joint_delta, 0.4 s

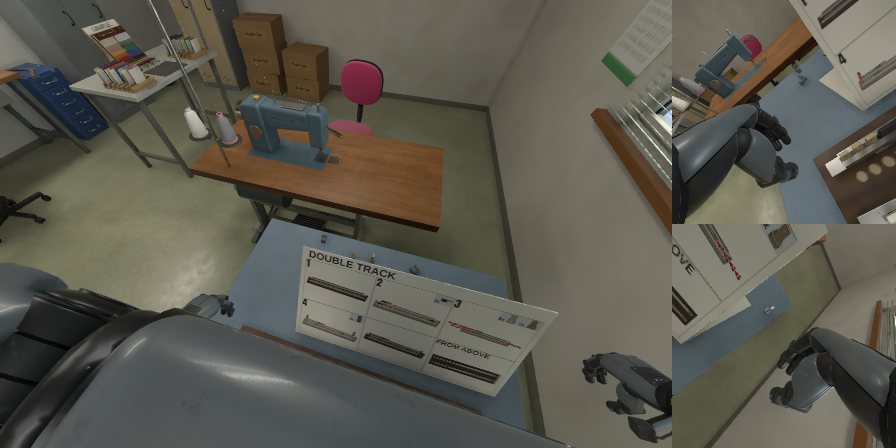R joints 8 127 -79 123 -30 -10 113, 270 -512 170, -23 -32 -92, 95 11 -28, 30, tips 17 24 123, 26 70 125, 6 70 125, -13 40 67. L joints 1 115 -97 133 -73 -44 153, 165 344 128, 0 0 -100, -100 1 0, 29, tips 17 -24 124, 26 -70 125, 6 -70 125, -13 -40 67. Torso joints 740. Base. Camera 120 21 745, 56 17 -81, 29 -96 0

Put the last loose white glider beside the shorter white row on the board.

R648368521332470735308501t500500500i500500500r500500500 L500500500500500501500501t500501500i500500500m500500500r500500499 B500500500
